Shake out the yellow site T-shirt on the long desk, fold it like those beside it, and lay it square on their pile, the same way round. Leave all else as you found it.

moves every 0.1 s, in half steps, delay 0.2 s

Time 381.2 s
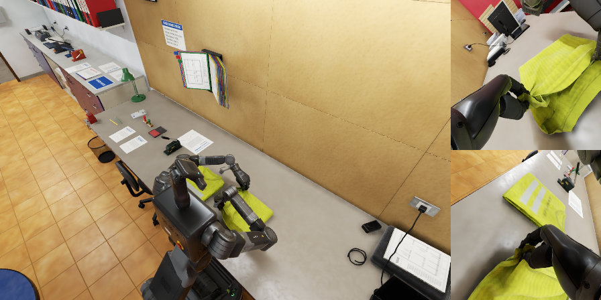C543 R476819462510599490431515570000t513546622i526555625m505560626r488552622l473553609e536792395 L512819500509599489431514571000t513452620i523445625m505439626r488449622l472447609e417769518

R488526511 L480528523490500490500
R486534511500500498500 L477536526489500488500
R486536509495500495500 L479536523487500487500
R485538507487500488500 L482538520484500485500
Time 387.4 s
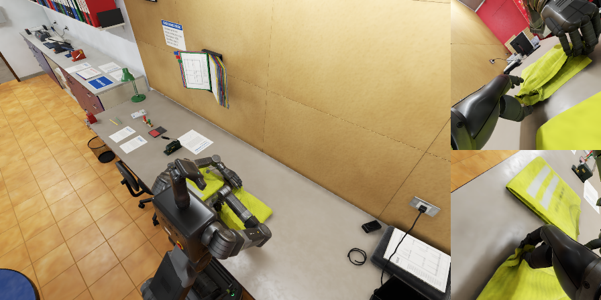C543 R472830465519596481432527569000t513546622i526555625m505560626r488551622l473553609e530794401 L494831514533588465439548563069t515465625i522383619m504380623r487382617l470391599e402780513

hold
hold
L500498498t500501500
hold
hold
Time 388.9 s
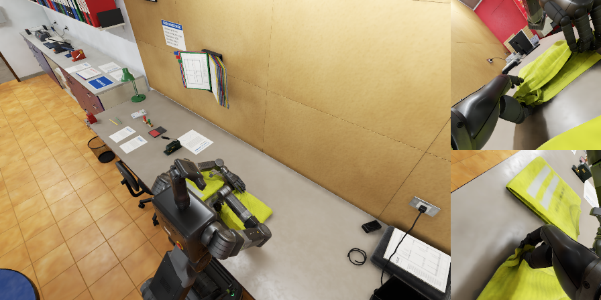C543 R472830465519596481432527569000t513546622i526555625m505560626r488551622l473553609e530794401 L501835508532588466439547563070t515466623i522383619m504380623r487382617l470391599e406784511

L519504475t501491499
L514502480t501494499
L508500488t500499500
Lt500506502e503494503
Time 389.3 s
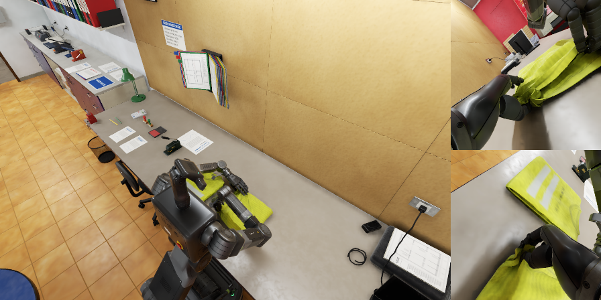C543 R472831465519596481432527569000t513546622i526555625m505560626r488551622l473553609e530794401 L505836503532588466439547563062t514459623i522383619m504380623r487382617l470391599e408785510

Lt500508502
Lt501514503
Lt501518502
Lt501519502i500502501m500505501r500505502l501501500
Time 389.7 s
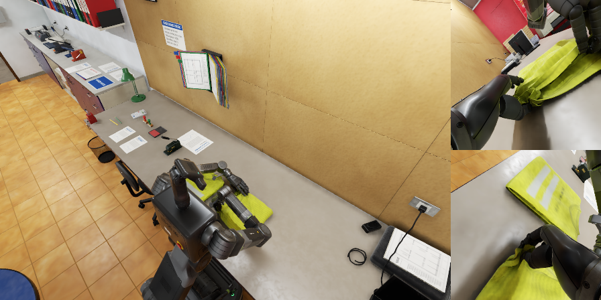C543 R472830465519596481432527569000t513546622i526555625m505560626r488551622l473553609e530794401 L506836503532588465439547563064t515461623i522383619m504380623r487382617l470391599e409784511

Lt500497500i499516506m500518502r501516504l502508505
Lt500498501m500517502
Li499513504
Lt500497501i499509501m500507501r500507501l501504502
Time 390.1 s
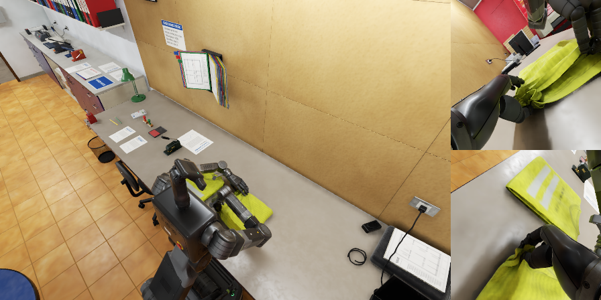C543 R472830465519596481432527569000t513546622i526555625m505560626r488551622l473553609e529794401 L506835502533588465439548563064t516466623i522387621m504387624r487388619l471395602e409784511

Lm500506501r500506500l501504502
Li500505500m500506500r500505500
Lt500498500i500505500m500505500r500505500l500503502
Lt500495500i500505500m500505500r500505500l500504502
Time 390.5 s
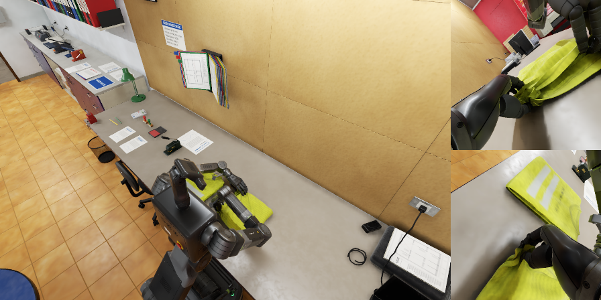C543 R472830465519596481432527569000t513546622i526555625m505560626r488551622l473553609e529794401 L505836503532588465439547563041t515459624i521404625m504402626r487402621l472402606e409784511

Li500505500m500505500r500505500
Li500505500m500505500r500505500
L502498498i500505500m500505500r500505500l500504501
Li500505500m500505500r500505500l500504502
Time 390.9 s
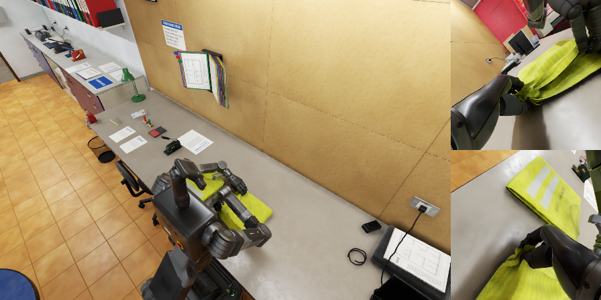C543 R472831465519596481432527569000t513546622i526555625m505560626r488551622l473553609e530794401 L505836503532588465439547563031t515455625i521410625m504408625r488408621l472406607e409784510

Li500505500m500505500r500505500
Lt500498500i500505500m500505500r500505500l500507501
Li500505500m500505500r500505500
Li500505500m500505500r500505500
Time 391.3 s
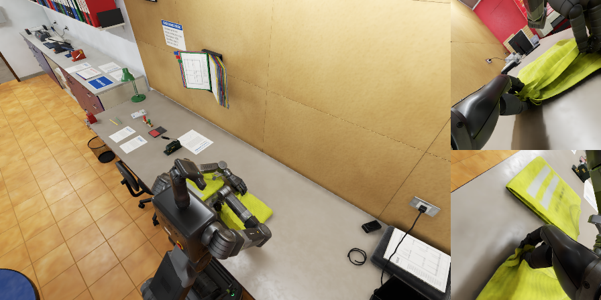C543 R472830465519596481432527569000t513546622i526555625m505560626r488551622l473553609e530794401 L505836503532588465439547563025t515455625i521415625m504414625r488414621l472410609e409785510

Li500505500m500505500r500505500l500504500
Li500505500m500505500r500505500l500504500
Li500505500m500505500r500505500l500504500
Li500505500m500505500r500505500l500504500
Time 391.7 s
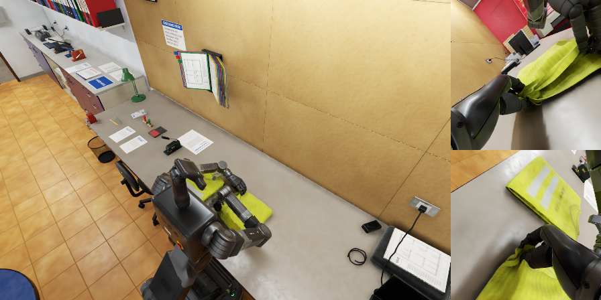C543 R472830465519596481432527569000t513546622i526555625m505560626r488551622l473553609e530794401 L505836503532588465439547563019t515454625i521420625m504420625r488420621l473418609e409785510

Li500505500m500505500r500505500l500504500
Li500505500m500505500r500505500l500504500
Li500505500m500505500r500505500l500504500
R500496498 L502492498502500502500i500505500m500506500r500505500l500504500
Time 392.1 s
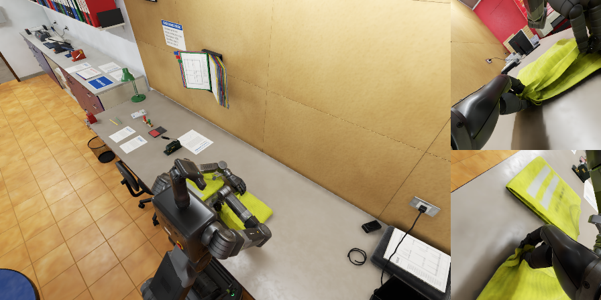C543 R472830465519596481432527569000t513546622i526555625m505560626r488551622l473553609e529794401 L505836503532588465439547563014t516454625i521424626m504425626r488426622l473423609e409785510

R500492498 L502480498503500503500i500506500m500506500r500505500l500504500
R502484498 L505466495505500505500i500506500m500506500r500505500l500504500
R503478495 L509456494508500507500i500507499m500506499r500505500l500504500
R505470493502500502500 L510450492510500510500i500507499m500506499r500505500l500505500
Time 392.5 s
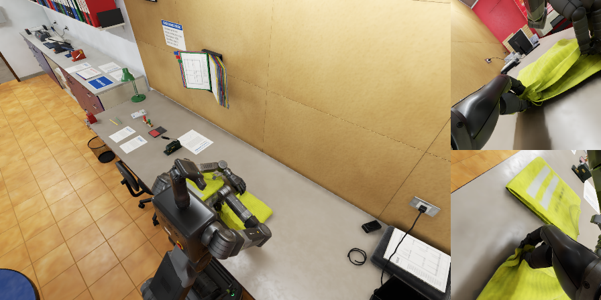C543 R472830465519596481432527569000t513546622i526555625m505560626r488551622l473553609e530794402 L506834503531589466438546564009t516454625i521429626m504431626r488432622l473428609e409784511

R506466490505500505500 L512450489513500513500i500507499m500506499r500505500l500505500
R510460488508500507500 L517450486515500513500m500506500r500505500l500505500
R513458485508500507500 L523452483515500513500i500505500m500506500r500505500l500506500
R513458485506500507500 L523458483513500512500i500506500m500506500r500505500l500506500
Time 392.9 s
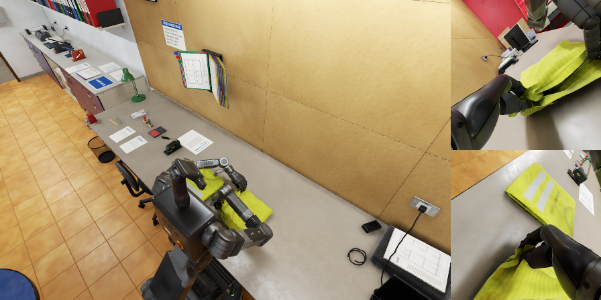C543 R473824464517597483432524569000t513546622i526555625m505560626r488551622l473553609e531793401 L508825501524593473435536567006t516456625i521434626m504436626r488438622l473434609e409778514

R511466485503500505500 L519466484510500510500i500506500m500507499r500506500l500506500
R508478490 L512478487i500508500m500508499r500506500l500506500
L506486490503500503500i500509499m500508498r500506500l500506500
Li500510498m500508498r500506499l500506500
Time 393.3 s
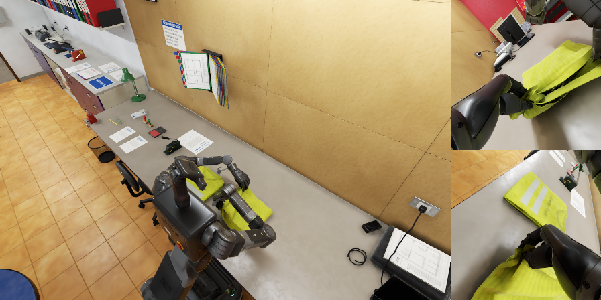C543 R475817462513598487431518570000t513546622i526555625m505560626r488551622l473553609e535791398 L512818499517597481433526570005t516459626i521437626m504441627r487444622l472441610e413772517

R500496498 Lt499491497i500506498m500504498l500505500
Lt501474491i499513495m500507496
Lt504459481i498520491m501511494
L500498498t506452474i498525489m501514493
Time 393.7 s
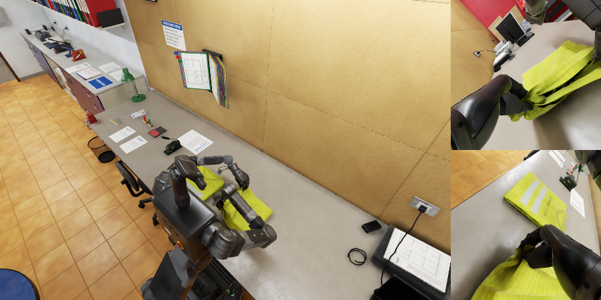C543 R476817462513598487431518570000t513546622i526555625m505560626r488551622l473553609e535791398 L512817498516597482432524570004t516461626i522441627m504444627r487449622l472448610e414771518

R500498498502500500500
hold
hold
L500498498
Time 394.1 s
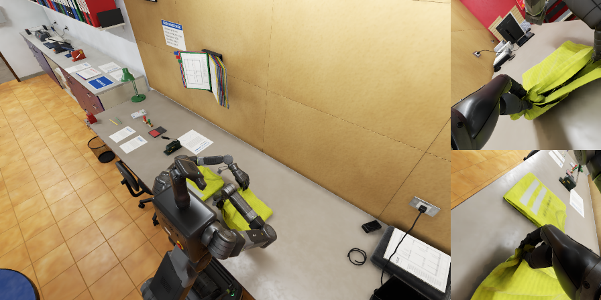C543 R476816462513598488431518570000t513546622i526555625m505560626r488551622l473553609e535791398 L512817498516597482433525570002t515458626i520441626m504443627r487449622l472449610e414771518

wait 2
R499496496 L502496498e501492504
R503484493500500502500 L506482490
R508468488503500503500 L513464483
R517450482505500503500 L520446477502500502500
R521440475505500503500 L523438474
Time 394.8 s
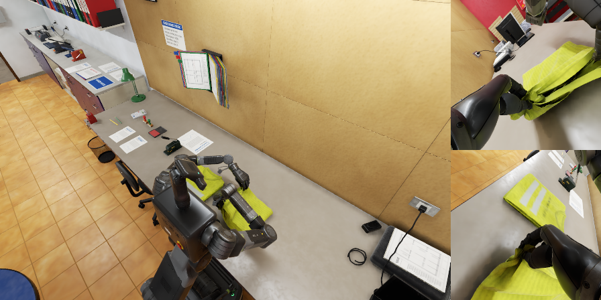C543 R476815461512599488431517570000t513546622i526555625m505560626r488551622l473553609e536791398 L512815498516597481432525570002t515458626i520441626m504443627r487449622l472449610e414770518

R526436472505500505500 L526432472502500502500
R526438468505500505500 L528434471502500502500
R528440467503500505500 L528432469502500502500
R530440467503500505500 L526434468502498502500e532462505
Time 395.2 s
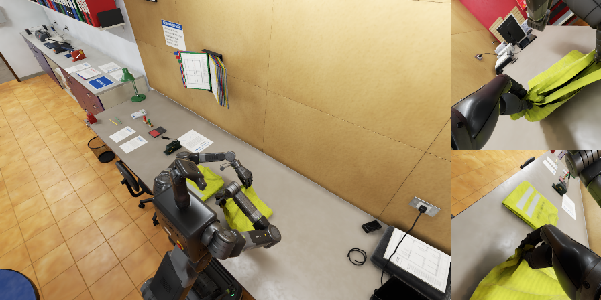C543 R480804457509599492430512571000t513546622i526555625m505560627r488551622l473553609e540788396 L517804493515597483432523570002t515458626i520441626m504443627r487449622l472449610e418766519

R534440468503496505500 L523434466502496502500
R535440464505492503500 L523436464502492502500
R534440460505490503500 L525436466502490502500
R534440458503490505500 L530438467502490502500
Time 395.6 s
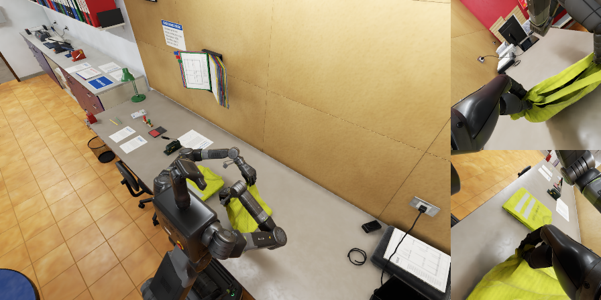C543 R485794452506600494430508570000t513546622i526555625m505561627r488551622l473553609e546783391 L522793488514598484431521569002t515458626i520441626m504443627r487449622l472449610e424759520

R533442456503490505500 L528440469500490502500
R535442453503490503500 L525444472500490502500
R535444453503490503500 L515446474502490502500
R533446456503490503500 L507448478502490502500
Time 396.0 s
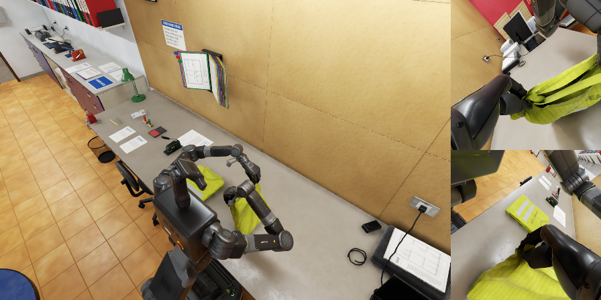C543 R493781443503600498424503565000t513546622i526555625m505561627r488551622l473553609e552778385 L528780481514598486426519564002t515458626i520441626m504443627r487449622l472449610e430752520

R532448458503484503500 L496450480500482500500e499462504
R530446459501480504500e514480479 L486448485500474500500e484458510
R525446458501476504500 L477448487500470500500e476456511
R520448459501476504500 L472448486500470500500
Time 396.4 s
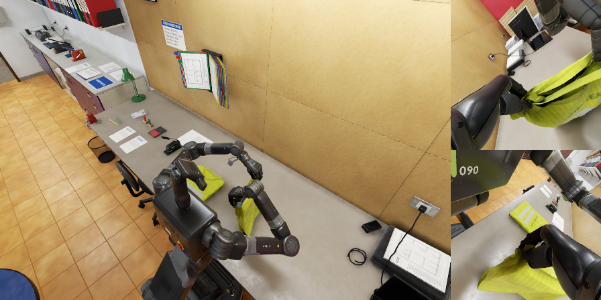C543 R500770435500600501419500558000t513547622i526555625m505560627r488551622l473553609e556773378 L529770477514598489420518557002t515458626i520441626m504443627r487449622l472449610e433746520

R518450461501474504500e517466484 L468452487500468500500
R515456466501474504500e520460479 L464456485500468500500
R516464472501476504500e515466482 L461464488500468500500
R516472478500476502500e511472485 L461470490500468500500
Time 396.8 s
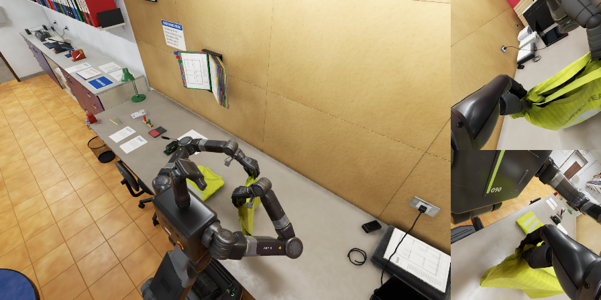C543 R504761427497600502410496544000t513547622i526555625m505560627r488551622l473553609e559768374 L524761475516598492409518539002t515458626i520441626m504442627r487448622l472449610e428737522

R515476484500476502500e510472488 L462476494500468500500
R515480486498478502500e507478494 L462480494500468500500
R514484491498478502500e505488503 L460482496500468500500
R515486493500476502500e505486503 L457484499500468500500
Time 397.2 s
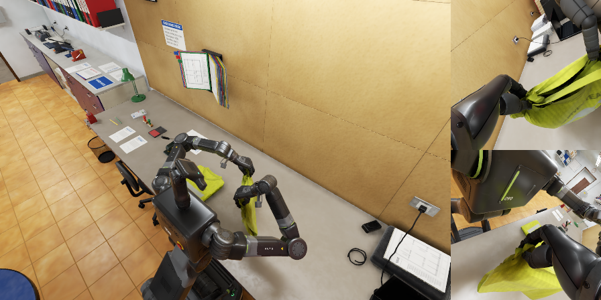C543 R508755423495600502404494528000t514547622i526555625m505560627r488551622l473553609e561762371 L517755473518598496403518518002t514458626i520441626m504442627r487448622l472449610e423731523

R511486495500476502500e506476501 L455486500500468500500
R512488497500478502500e507472496 L452490498500468500500
R508490500500482502500e506476499 L458492497500472502500
R506496501500486502500e504484499 L467494499500480502500
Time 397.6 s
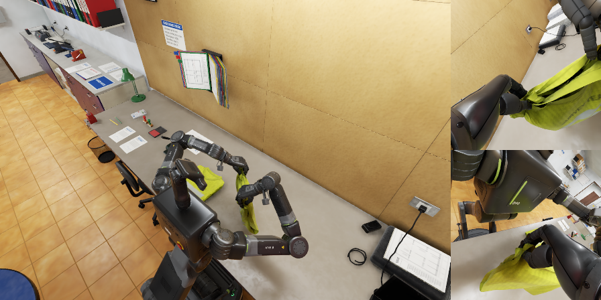C543 R511753422493600501401492513000t514547622i526555625m505560627r488551622l473553609e562758371 L509753473519598500402518497002t514458626i520441626m504442627r487448622l472449610e419727524

R502498500500492500500 L483496498500490500500
L492498500500496500500
hold
hold
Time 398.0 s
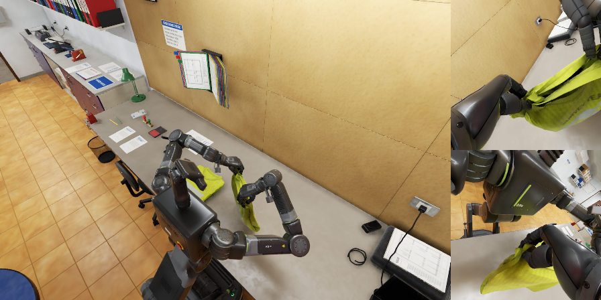C543 R512752422492600501400492505000t514547622i526555625m505560627r488552622l473553609e563755371 L504752473518598502403518485002t514458626i520441626m504442627r487448622l472449610e416724524

hold
hold
hold
R496496501 L495498497
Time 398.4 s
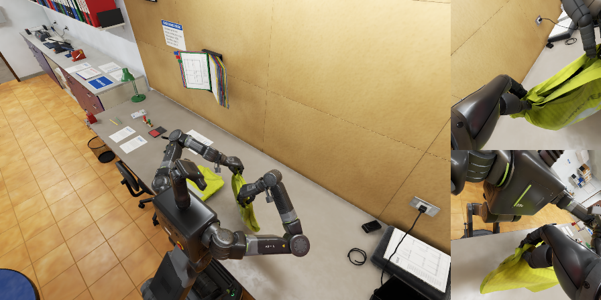C543 R512752422492600501400492505000t514547622i526555625m505560627r488552622l473553609e563755371 L504752473518598502403518485002t514458626i520441626m504442627r487448622l472449610e416724524

hold
hold
hold
hold
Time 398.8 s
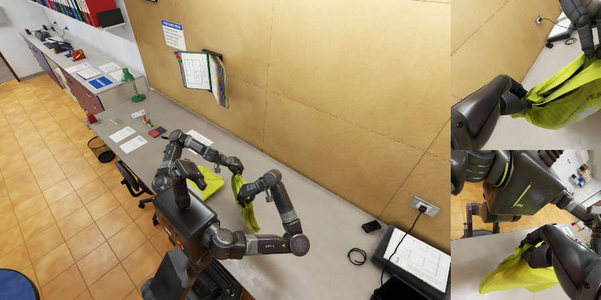C543 R512752422492600501400492505000t514547622i526555625m505560627r488552622l473553609e563755371 L503752473518598502403518485002t513458626i520441626m504442627r487448622l472449610e416724524

hold
hold
hold
hold
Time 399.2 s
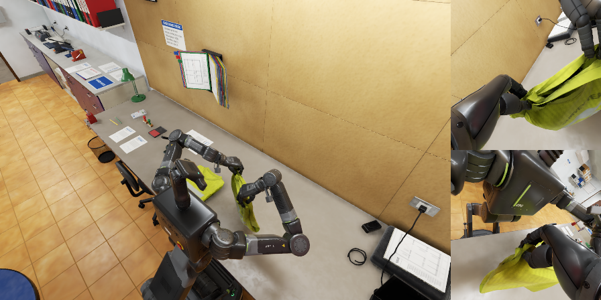C543 R512752422492600501400492505000t514547622i526555625m505560627r488552622l473553609e563755371 L503752473518598502403518485002t513458626i520441626m504442627r487448622l472449610e416724524

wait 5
B500501502
B499506509
B498515521
B497525535
B496534547
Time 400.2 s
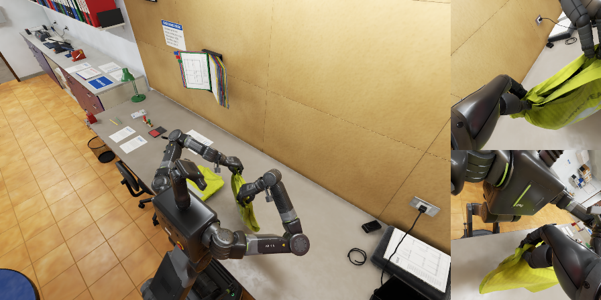C543 R512752423491600501400491504000t514547622i526555625m505560627r488552622l473553609e563755373 L502752474518598502403518484002t513458626i520441626m504442627r487448622l472449610e414724524

B494541558
B492547566
Lr502507497 B491551572
B491553576
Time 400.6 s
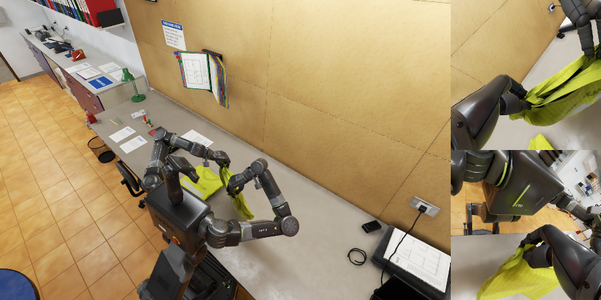C543 R497752441492600499401492491000t514547622i526555625m505560627r488552622l473553609e554754398 L481752490517598505406518471002t513458626i520441626m504442627r487448622l472449610e387725528

B491553577
B491553576
B491550572
B492546565
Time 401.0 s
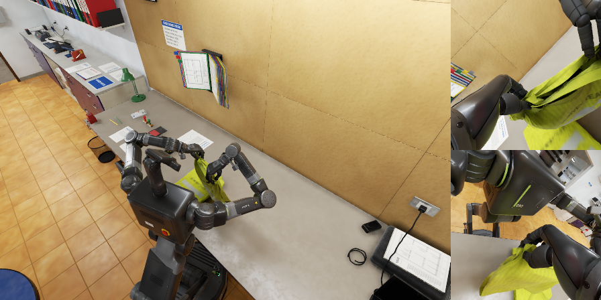C543 R467752464492600498405492469000t514547622i526555625m505560627r488552622l473553609e533755435 L441752509516598508415518451002t513458626i520441626m504442627r488450622l472449610e342724525

B493540557
B495532545
B497523534
B499514520
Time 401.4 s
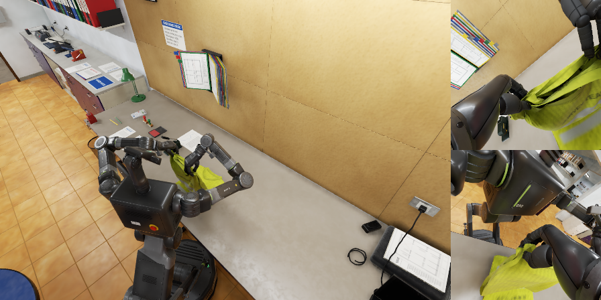C543 R436752480493600496413492451000t514547622i526555625m505560627r488552622l473553609e508755463 L402752518514598511426518436002t513458626i520441626m504442627r488450622l472449610e302724515

hold
hold
hold
hold
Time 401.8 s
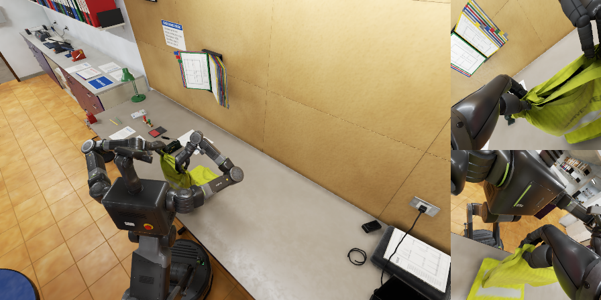C543 R426752483493600496417492445000t514547622i526555625m505560626r488552622l473553609e498755472 L389752519514598512430518431002t513458626i520441626m504442627r488450622l472449610e290724510

hold
hold
hold
hold
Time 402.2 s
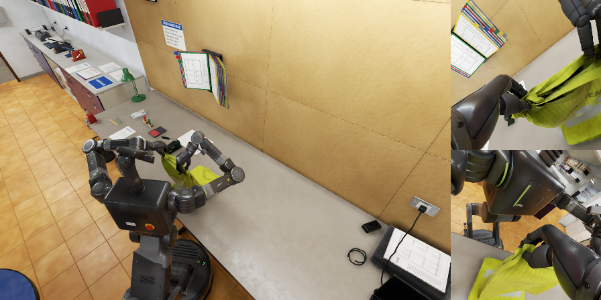C543 R427752483493600496417492446000t514547622i526555625m505560626r488552622l473553609e498755472 L390752519513598512430518431002t513458626i520441626m504442627r488450622l472449610e290724510

hold
hold
hold
hold
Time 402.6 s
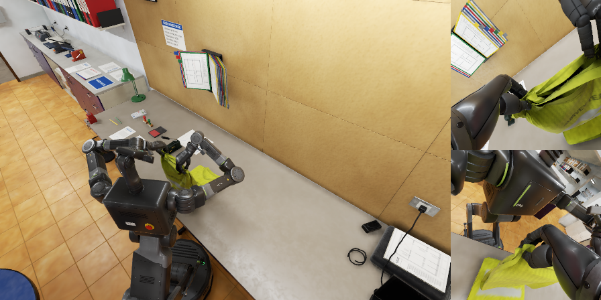C543 R427752483493600496417492445000t514547622i526555625m505560626r488552622l473553609e498755472 L390752519513598512430518431002t513458626i520441626m504442627r488450622l472449610e290724510

hold
hold
hold
hold
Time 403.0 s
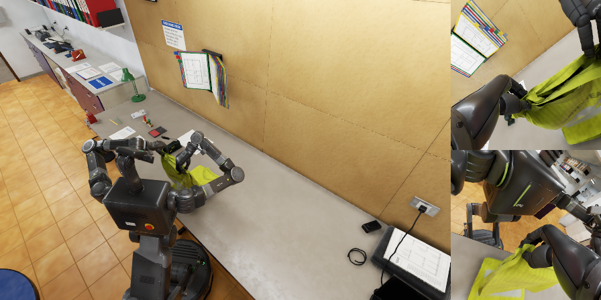C543 R427752483493600496417492445000t514547622i526555625m505560626r488552622l473553609e498755472 L390752519513598512430518431002t513458626i520441626m504442627r488450622l472449610e290724510

hold
hold
hold
hold
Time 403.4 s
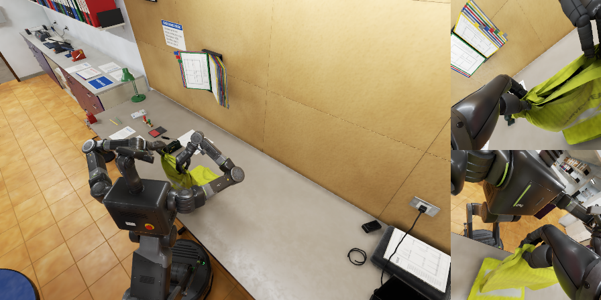C543 R427752483493600496417492446000t514547622i526555625m505560626r488552622l473553609e498755472 L390752519513598512430518431002t513458626i520441626m504442627r488450622l472449610e290724510

hold
hold
hold
hold
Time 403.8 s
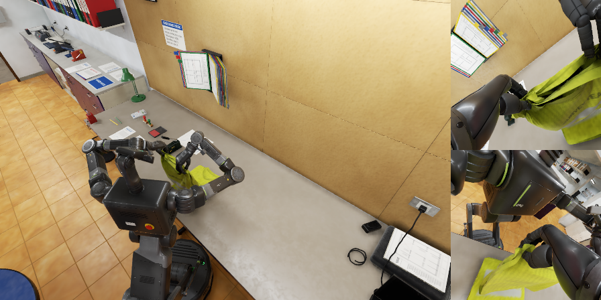C543 R427752483493600496417492446000t514547622i526555625m505560626r488552622l473553609e498755472 L390752519513598512430518431002t513458626i520441626m504442627r488450622l472449610e290724510

hold
hold
hold
hold
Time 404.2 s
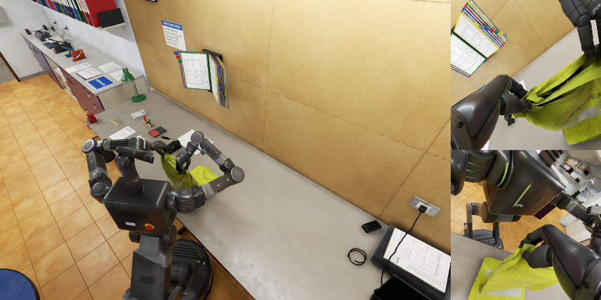C543 R427752483493600496417492446000t514547622i526555625m505560626r488552622l473553609e498755472 L390752519513598512430518431002t513458626i520441626m504442627r488450622l472449610e290724510

B496502500
B485507500
B470513501
B459518501
